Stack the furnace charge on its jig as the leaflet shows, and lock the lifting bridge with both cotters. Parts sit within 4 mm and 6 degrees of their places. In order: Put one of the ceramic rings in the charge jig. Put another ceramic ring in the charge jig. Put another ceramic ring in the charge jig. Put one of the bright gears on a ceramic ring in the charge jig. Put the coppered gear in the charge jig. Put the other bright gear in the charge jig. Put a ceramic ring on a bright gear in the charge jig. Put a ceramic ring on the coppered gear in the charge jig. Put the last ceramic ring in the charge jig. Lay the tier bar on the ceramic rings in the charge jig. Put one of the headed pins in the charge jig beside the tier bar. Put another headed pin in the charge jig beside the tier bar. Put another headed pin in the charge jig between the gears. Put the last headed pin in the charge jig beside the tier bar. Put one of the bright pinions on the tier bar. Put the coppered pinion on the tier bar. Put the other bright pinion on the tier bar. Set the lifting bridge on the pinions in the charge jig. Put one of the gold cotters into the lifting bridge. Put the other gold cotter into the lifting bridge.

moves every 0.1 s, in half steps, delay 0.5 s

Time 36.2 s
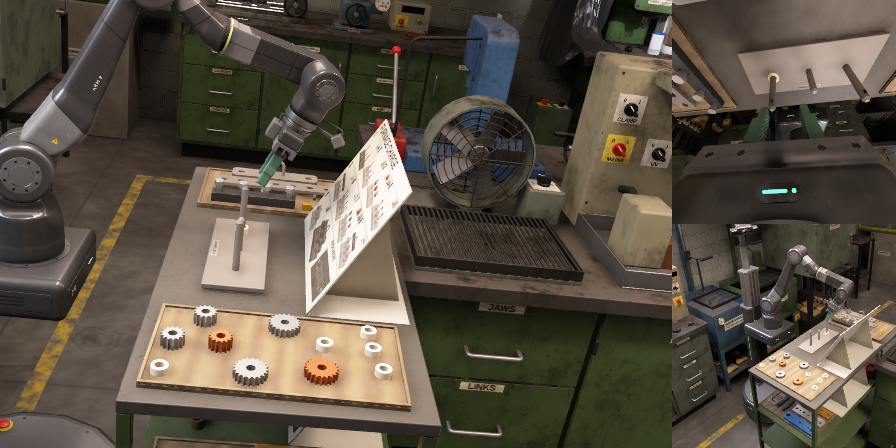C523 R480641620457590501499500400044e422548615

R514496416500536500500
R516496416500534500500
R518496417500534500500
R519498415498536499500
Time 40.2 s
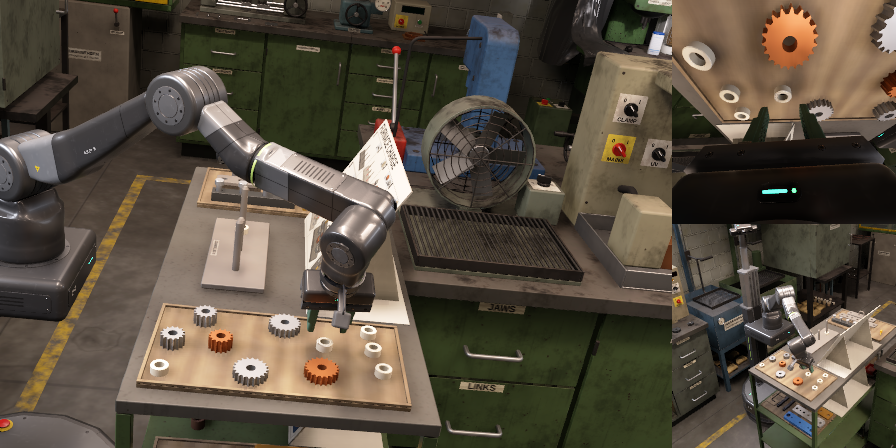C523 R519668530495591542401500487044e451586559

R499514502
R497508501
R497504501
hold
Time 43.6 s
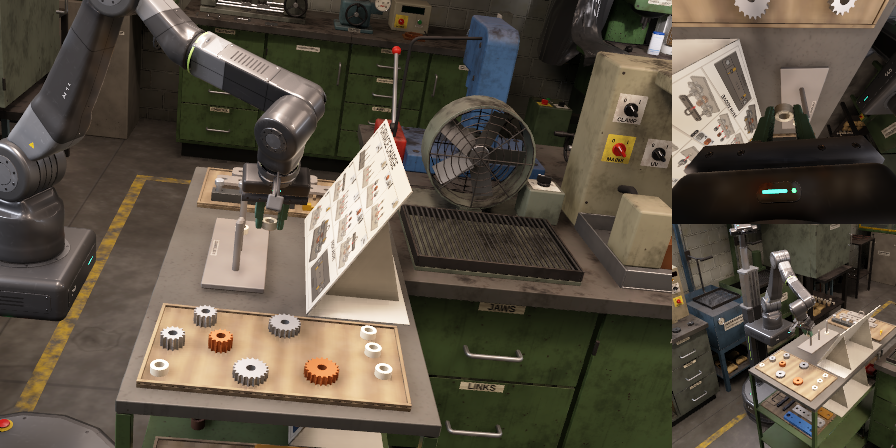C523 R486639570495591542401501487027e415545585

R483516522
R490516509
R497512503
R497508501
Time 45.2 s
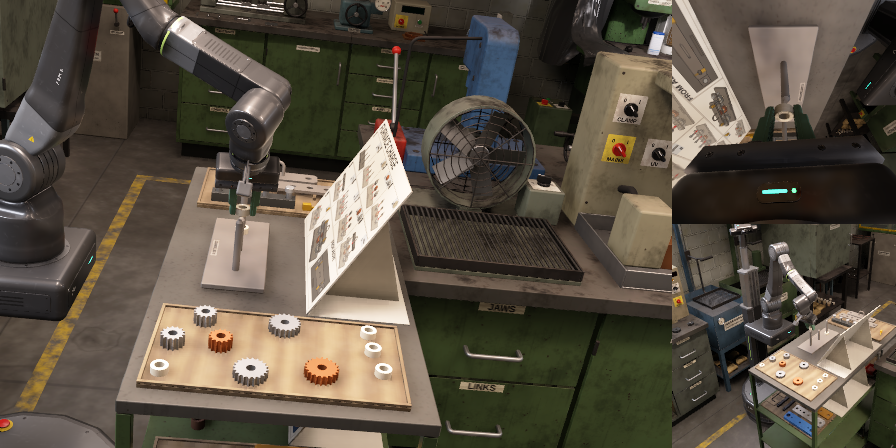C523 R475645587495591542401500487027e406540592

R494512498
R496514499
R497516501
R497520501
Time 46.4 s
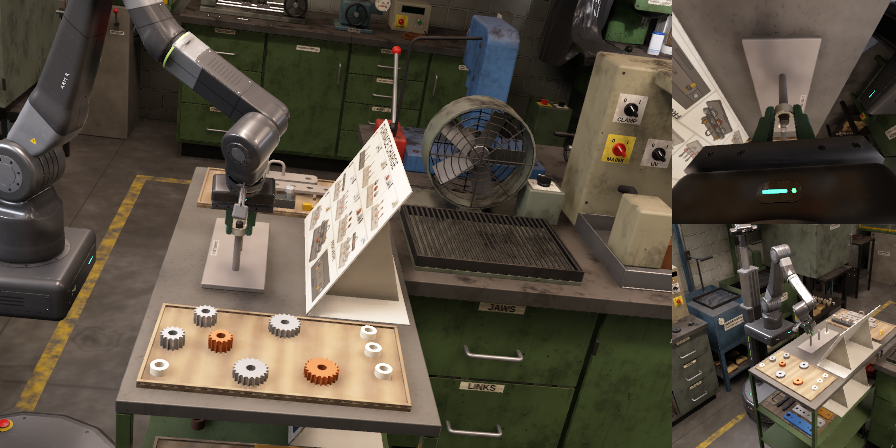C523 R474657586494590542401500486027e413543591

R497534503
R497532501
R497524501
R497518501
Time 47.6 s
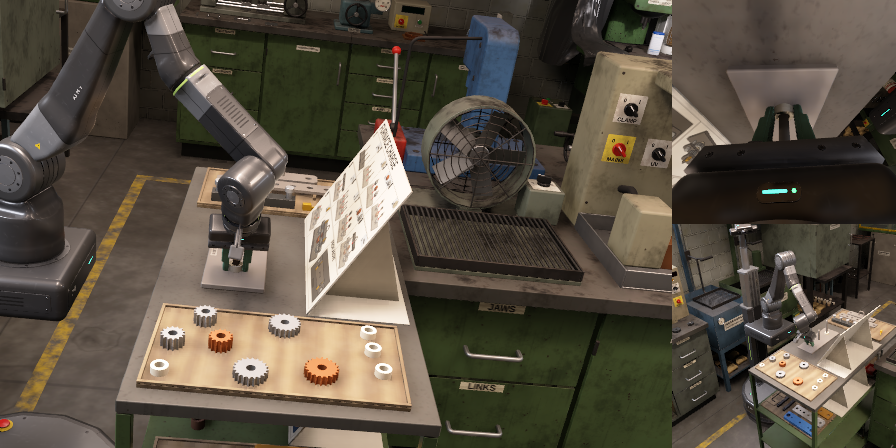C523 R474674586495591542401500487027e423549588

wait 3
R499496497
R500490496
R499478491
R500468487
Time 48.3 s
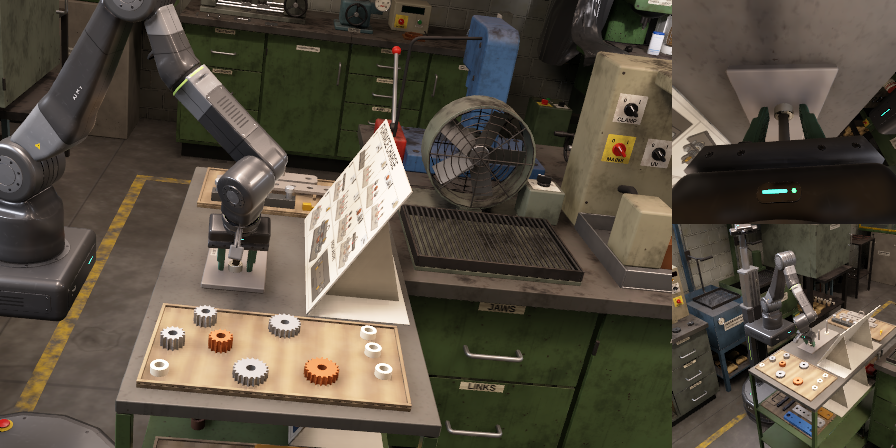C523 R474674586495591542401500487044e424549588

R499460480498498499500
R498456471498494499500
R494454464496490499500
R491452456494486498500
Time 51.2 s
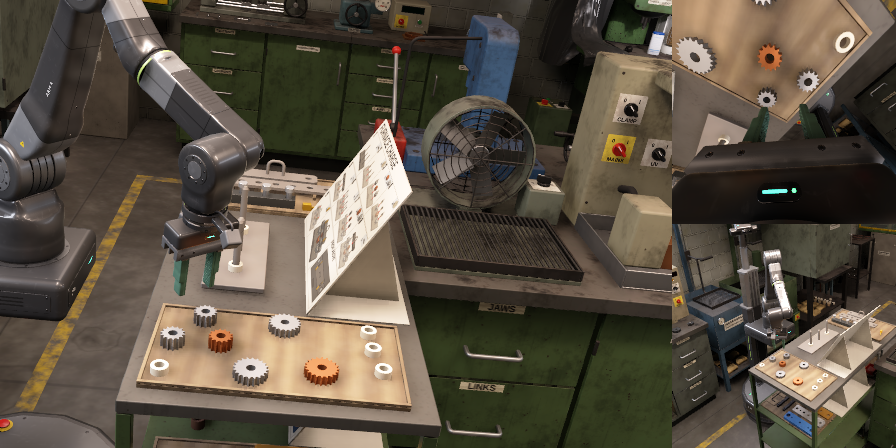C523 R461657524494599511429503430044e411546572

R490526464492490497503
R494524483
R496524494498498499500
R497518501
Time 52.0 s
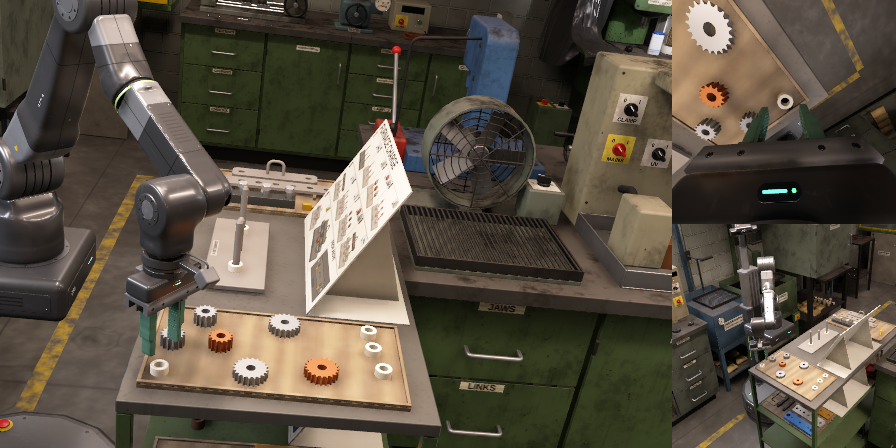C523 R456667500500600500447500415044e413551560

hold
hold
hold
R499504502
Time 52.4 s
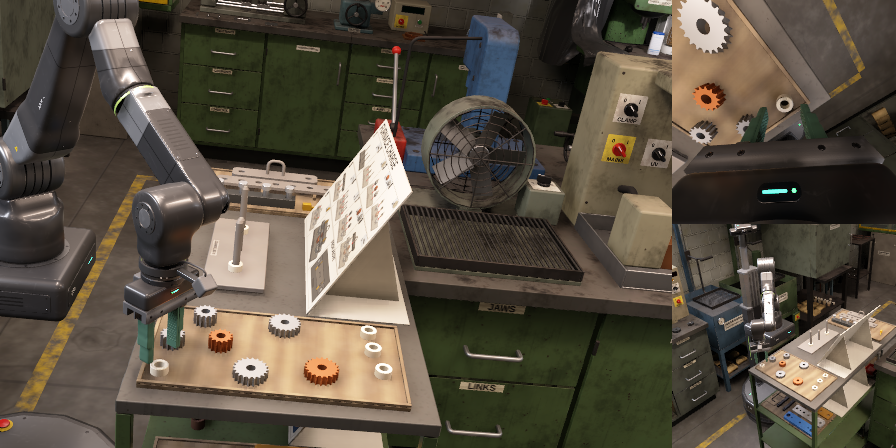C523 R455669500500600500447500415047e414552559

R499510502
R499516502
R499520502
R497522501
R497520501
R497512501
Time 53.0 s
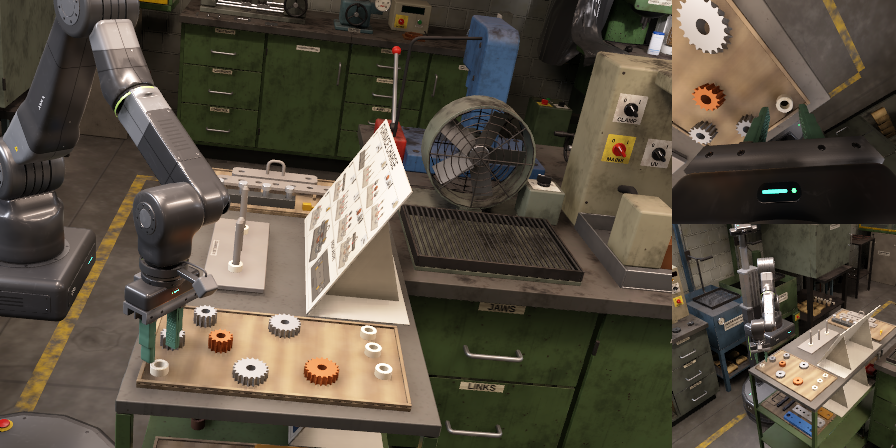C523 R456670500500600500447500415042e414552559

R497506501
R497502501
hold
R499498502500500500477
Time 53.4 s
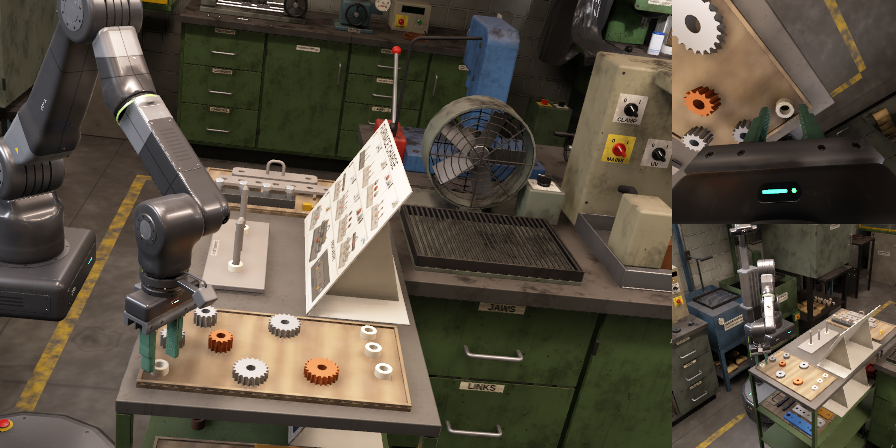C523 R456675500500600500447500415042e416554557

hold
hold
hold
hold
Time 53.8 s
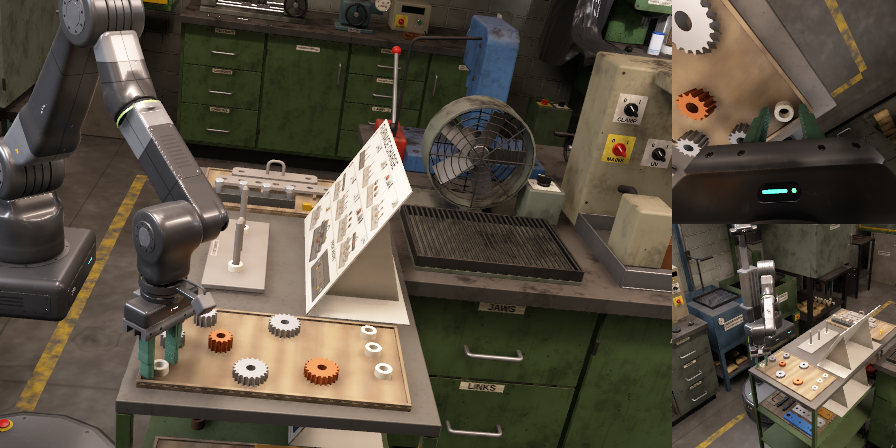C523 R456676500500600500447500415042e417555557

hold
hold
hold
R497492501
R497486501
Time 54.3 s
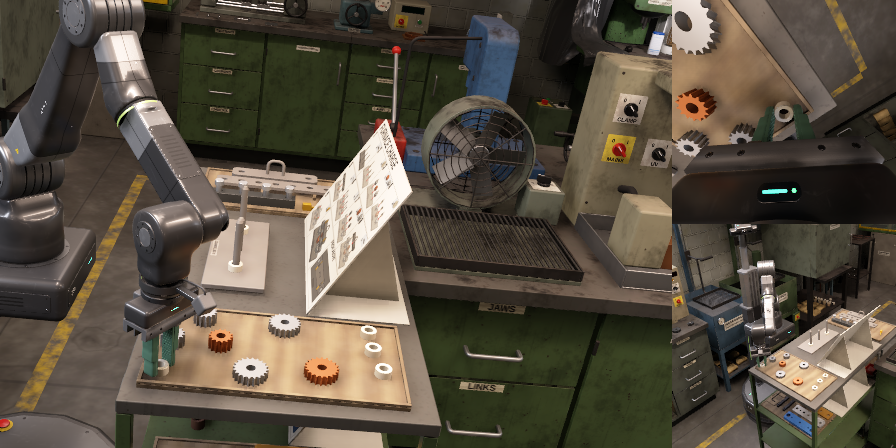C523 R456676500500600500447500415027e417555557

R497476501
R498466506
R502456518498498499500
R505452532500496500500
R505456551500492500500
R505464566500488500500
R507466579500486500500
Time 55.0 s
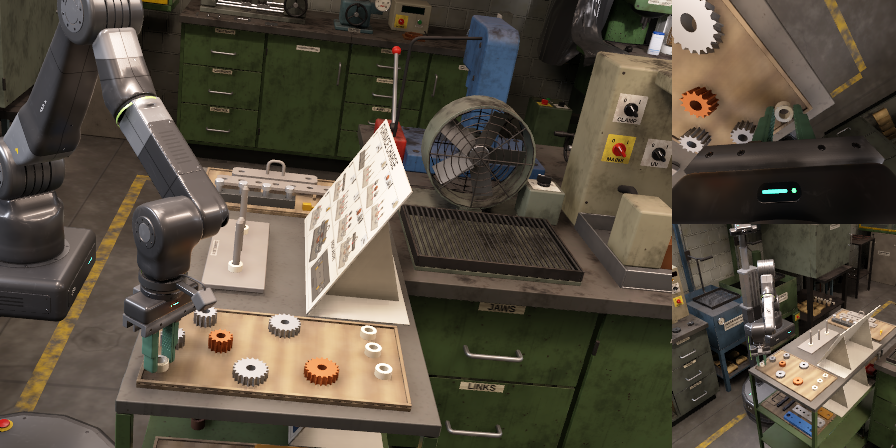C523 R455673500500600500447500415027e415553559

R508466588500484500500
R508468593500484500500
R508470595502484501500
R509474595502482501500
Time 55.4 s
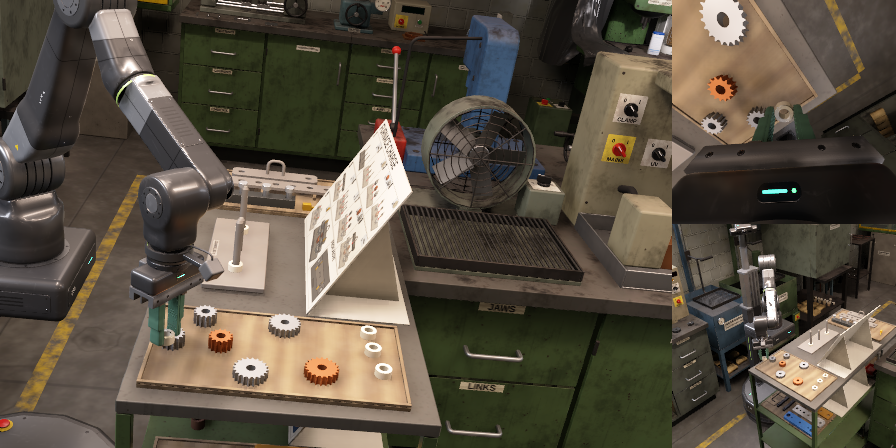C523 R457663508500600500451500413027e410547568

R511476596500482500500
R507476596500484500500
R505474596503484499500
R506472594503482499500
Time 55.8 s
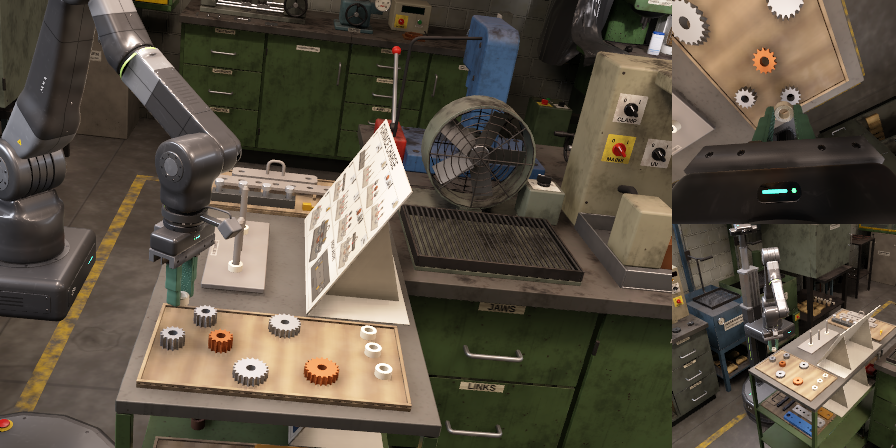C523 R459656527500600499462499408027e404541580

R508472595502482501500
R510474593502484501500
R512478594500484500500
R518486596500486500500
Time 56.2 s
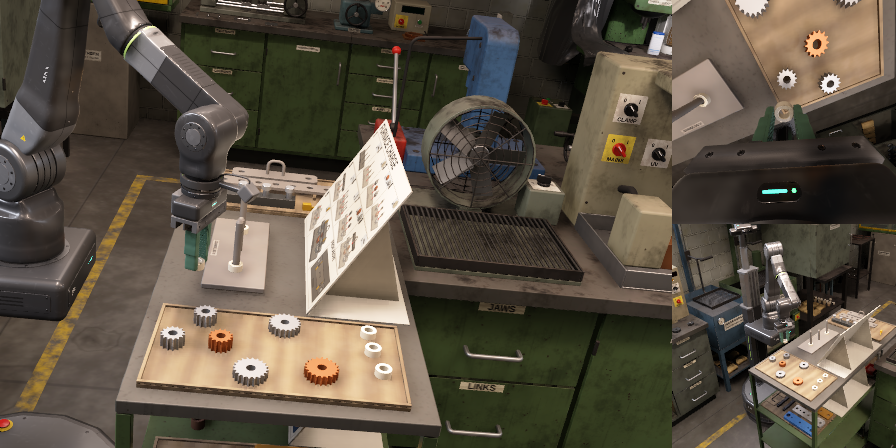C523 R461651548500600499474499403027e397537591

R523494598503486499500
R528502598503486499500
R529508594502488501500
R525514588502488501500
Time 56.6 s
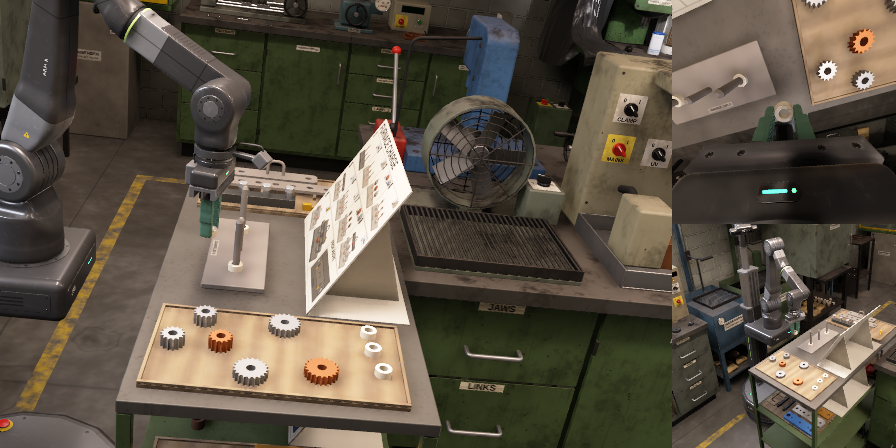C523 R463645569500600500487500401027e391535598

R520516578501490498500
R515520559501494498500
R507522539502496501500
R501522520502496501500
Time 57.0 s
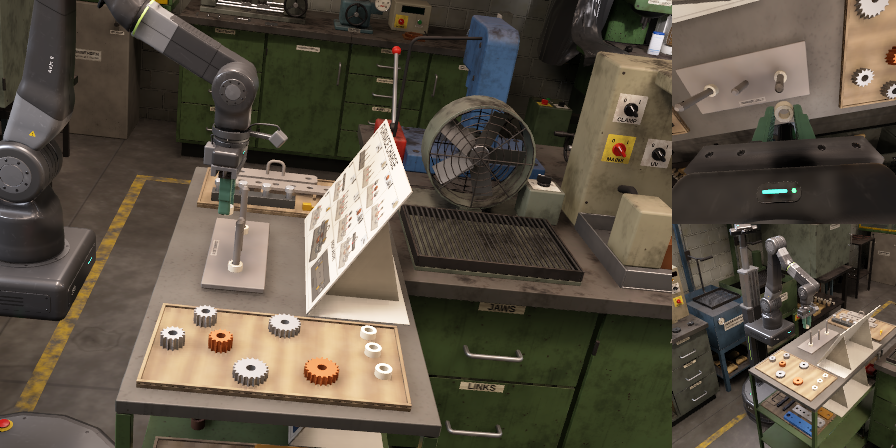C523 R469645590500600500497500400027e393535603

R500518506
R500512500
R498508499
R498504499
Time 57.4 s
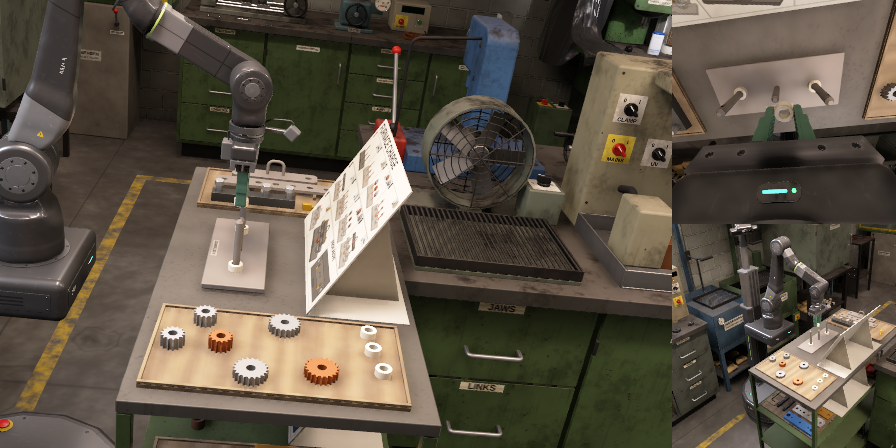C523 R473649605500600500504500400027e398537607

hold
hold
hold
hold
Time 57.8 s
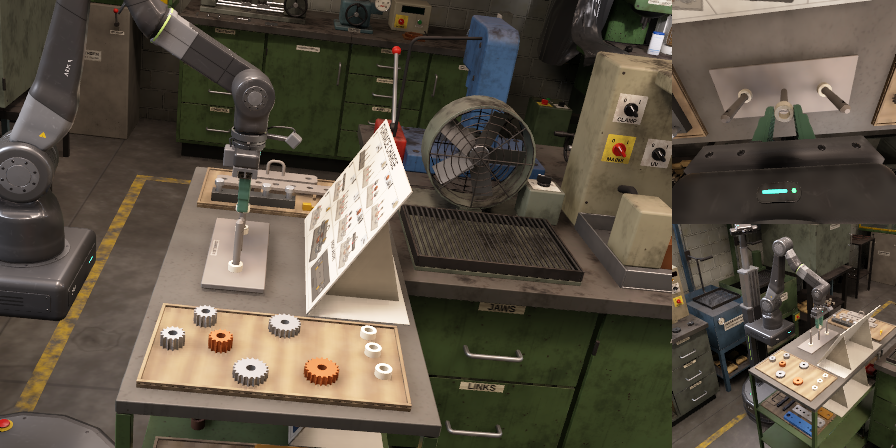C523 R473652607500600500505500400027e400537608

R499500497
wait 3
R498500499
R498502499
R496506499
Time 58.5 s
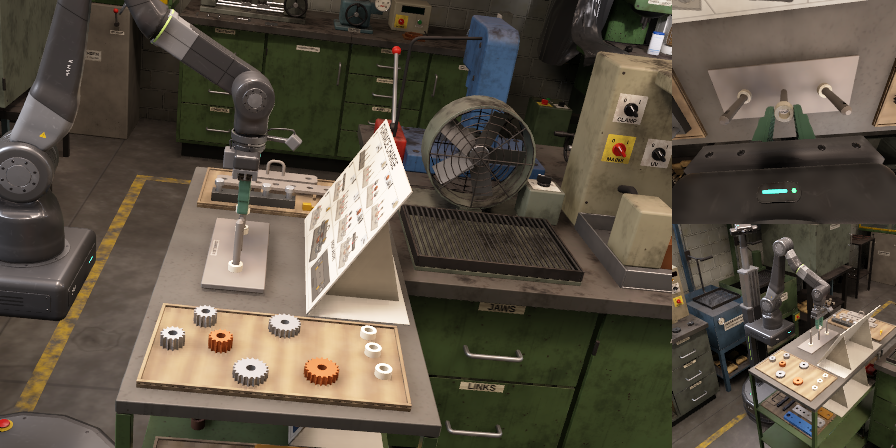C523 R473653607500600500505500400027e400537608

R496510499
R496512500
R497512501
R498512499
R499514497
R499518497
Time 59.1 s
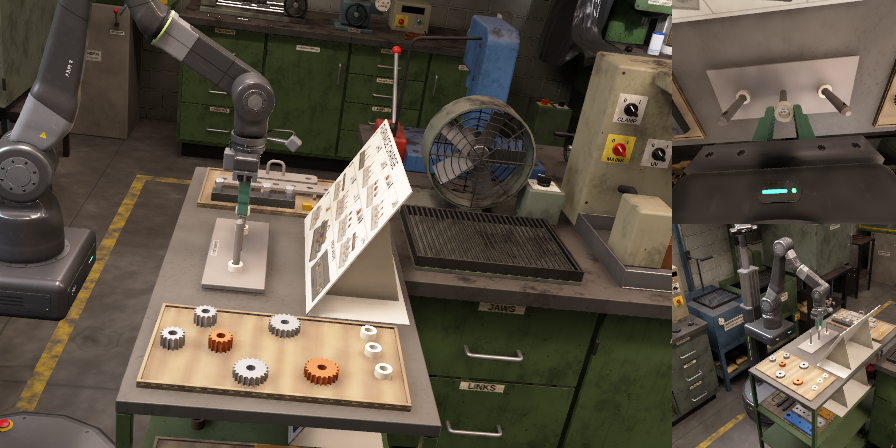C523 R473654606500600500505500400027e401538608

R498524499
R499528497
R498530499
R499534497
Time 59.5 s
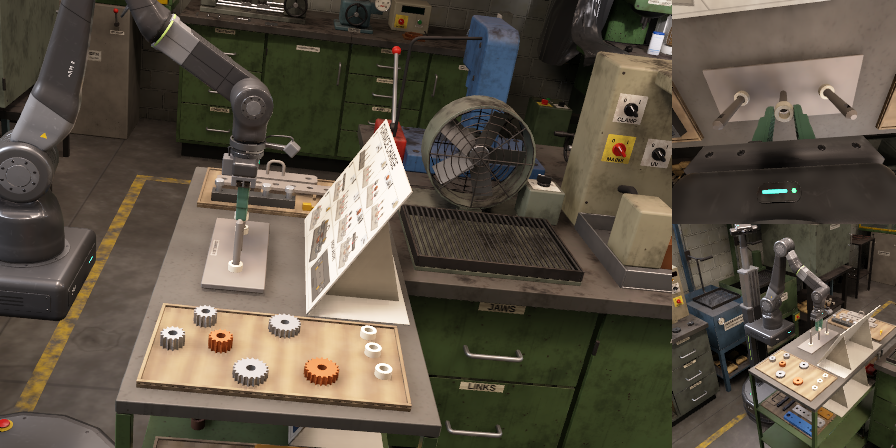C523 R473657606500600500505500400027e402538608

R499536497
R500534496
R500532496
R500526496
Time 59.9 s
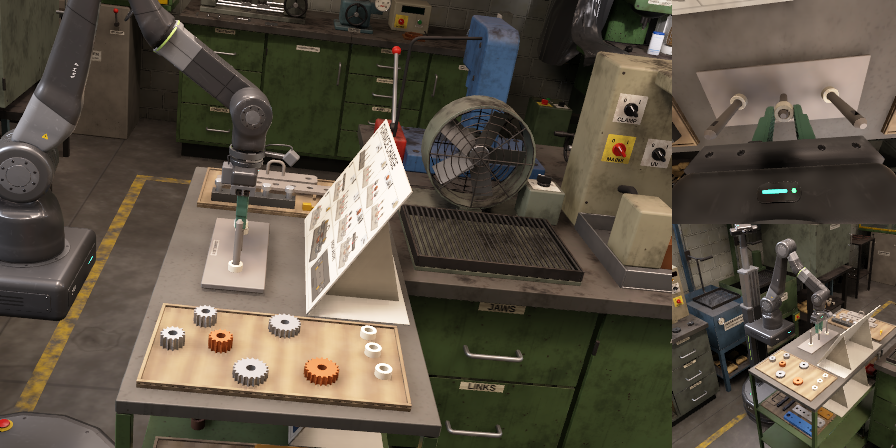C523 R473662607500600500505500400027e406540609

R501520496
R501512496
R501506496
hold
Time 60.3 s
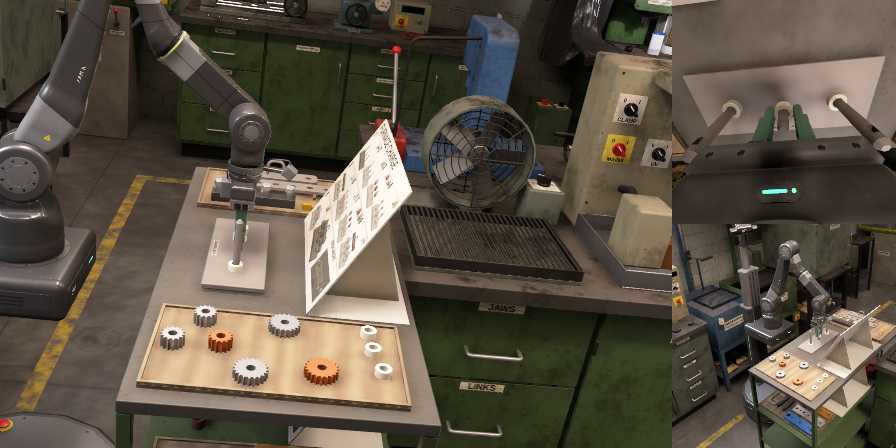C523 R473670607500600501505501400027e412542610

hold
hold
R501500496498500499515
hold
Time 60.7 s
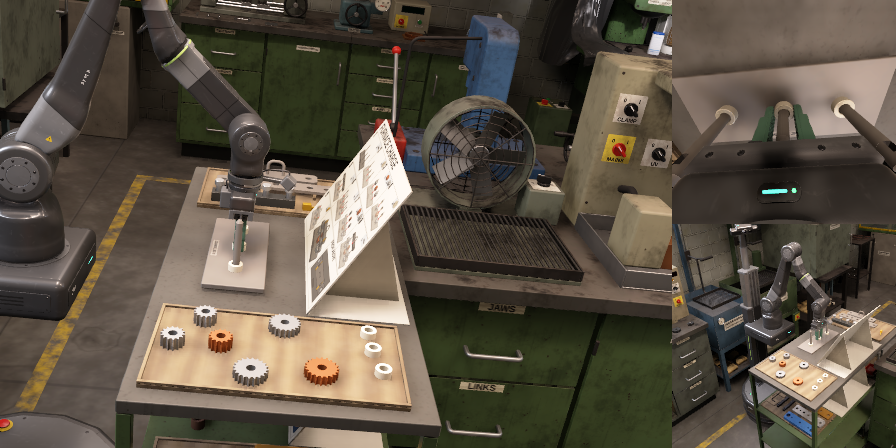C523 R473674607500600501505501400027e415543611

hold
hold
hold
hold
R497494501
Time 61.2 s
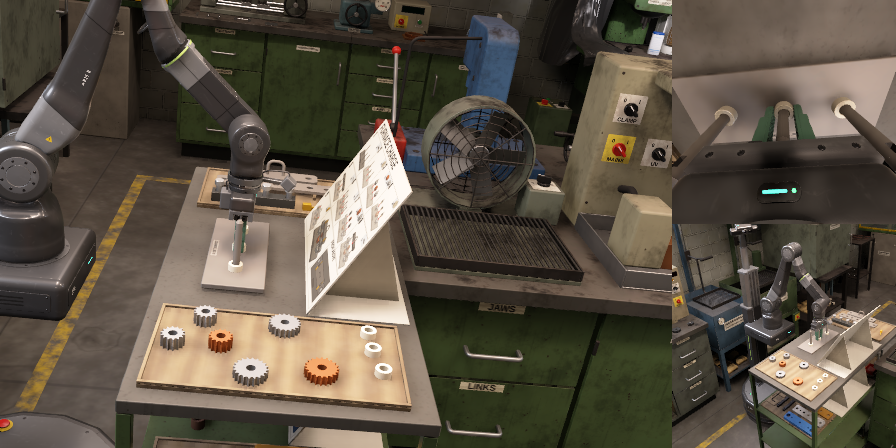C523 R473674607499600500505500400027e415544611

R496488500
R496474499
R496460499
R498444499
R500428500
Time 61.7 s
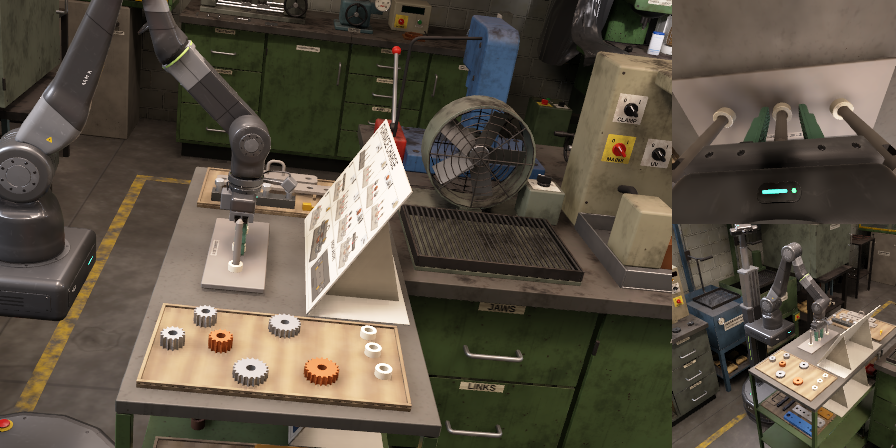C523 R473674606500600500505500400042e415543611

R501418498
R498416493
R496428488
R498444482
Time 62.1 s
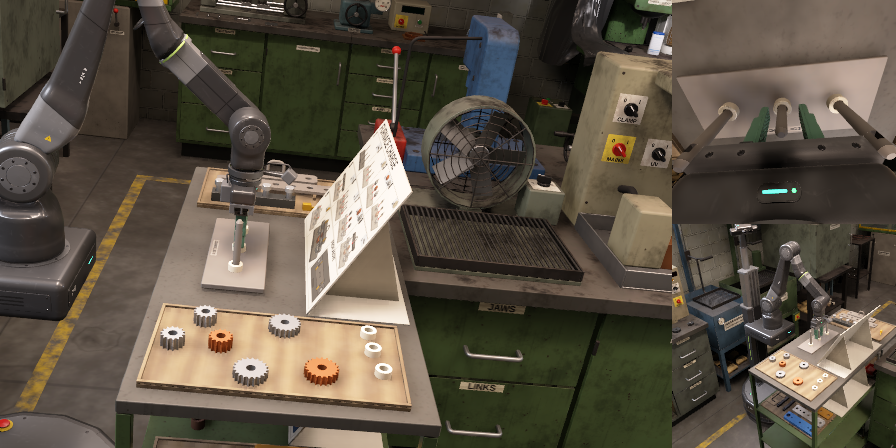C523 R473668606500600500505500400042e408540610

R501462481
R500478483
R500488487
hold
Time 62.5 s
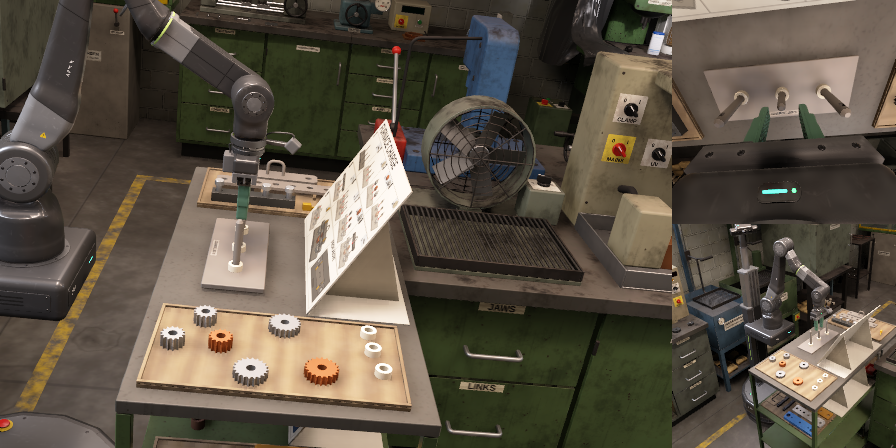C523 R473650605500600500505500400042e397536607

R498498499
hold
hold
R501500492
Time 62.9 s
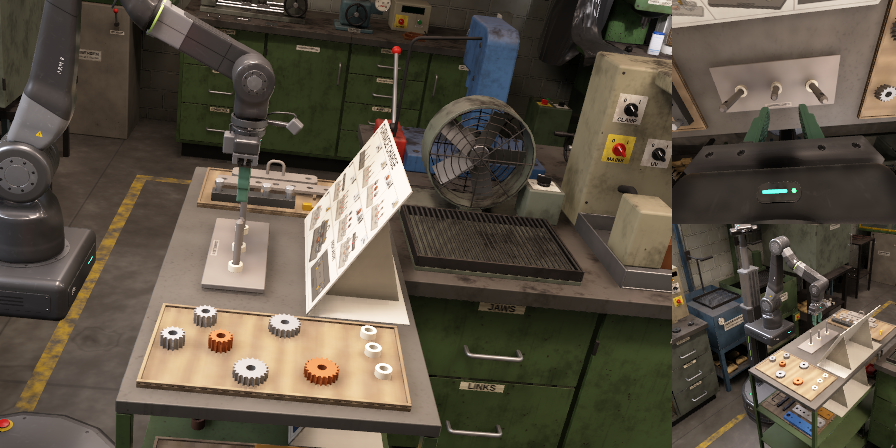C523 R473643601500600500505500400042e394536605

R507500481500502500508
R513500464
R519500449500502500516
R525500432501504498500
R530500419501504498517
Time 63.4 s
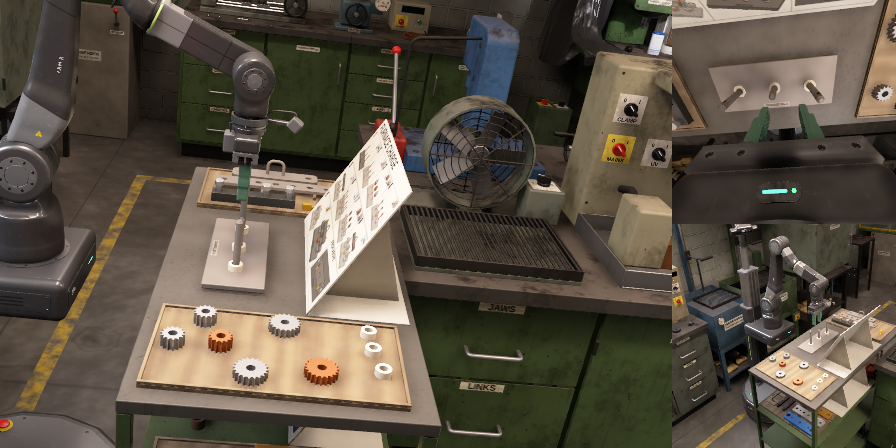C523 R473643600500600500505500400042e394536605

R536508415500504500500
R537518418
R537524422498502499500
R535526423498504499500
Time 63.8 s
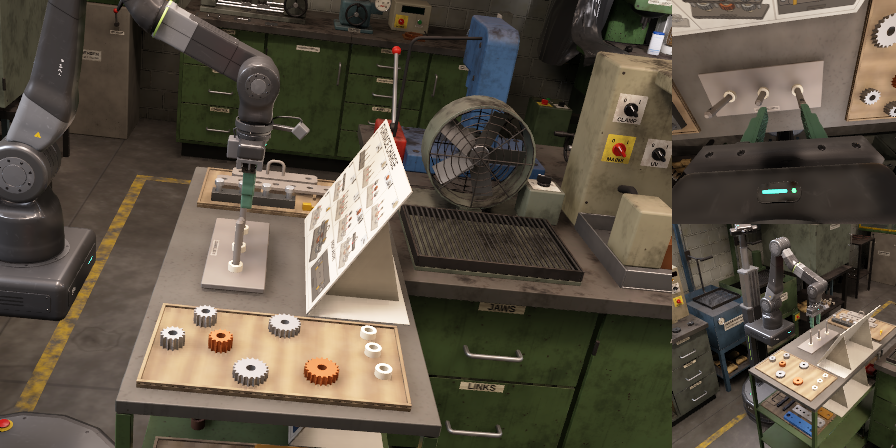C523 R478643590500600500503500400058e399537602

R534532425498504499500
R534536425
R534538425498502499500
R536540426500504500500
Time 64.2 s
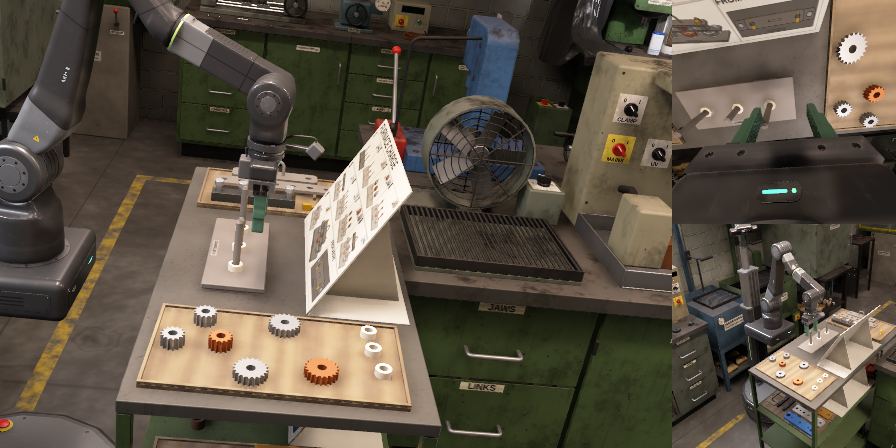C523 R486646571500600501501501400064e409541596

R531540433
R525538443499502497500
R518536458
R513534471498502499508
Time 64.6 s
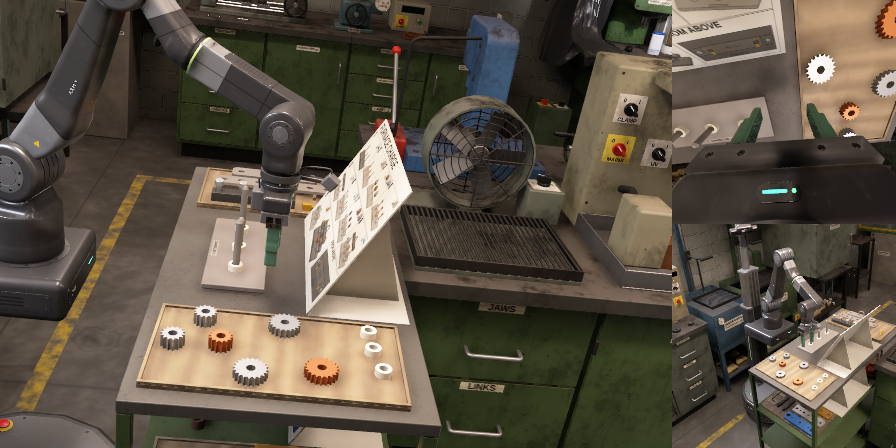C523 R494654555500600500499500400064e422548588

R507528486
R501522498
R499514504
R499508504
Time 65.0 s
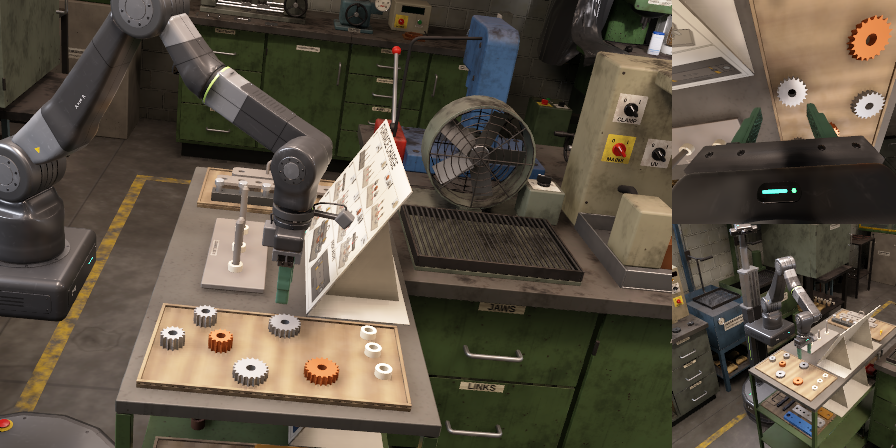C523 R500663542500600500497500400064e431555581

hold
hold
hold
hold
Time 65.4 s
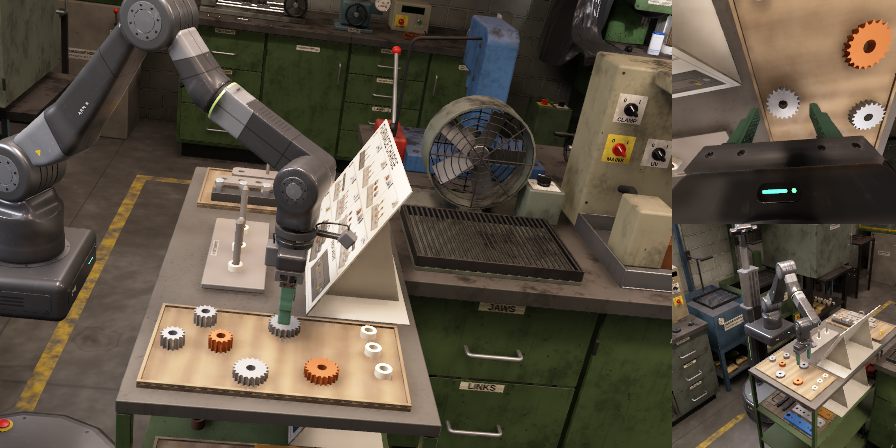C523 R501668540500600500496500400072e434558579

hold
R497498503
hold
hold
R499498502
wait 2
R497502501
